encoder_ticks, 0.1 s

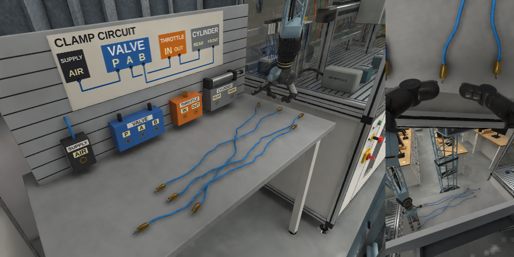R joints 64 87 -1 75 2 6 -60, 381 -666 67, 8 -18 -98, 99 -8 10, 26, tips 0 -26 158, 30 121 160, 0 23 160, -30 121 160. Torso joints 938. Base. Camera 60 429 555, 54 -67 -51, -80 -59 -6
2774,3034,2042,2906,2066,2121,1365,26,0,-26,158,30,121,160,0,23,160,-30,121,160,938,0,0,2048

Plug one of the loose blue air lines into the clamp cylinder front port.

2763,3049,2033,2898,2081,2115,1387,19,0,-24,158,30,125,157,0,19,160,-30,125,157,937,0,0,2048
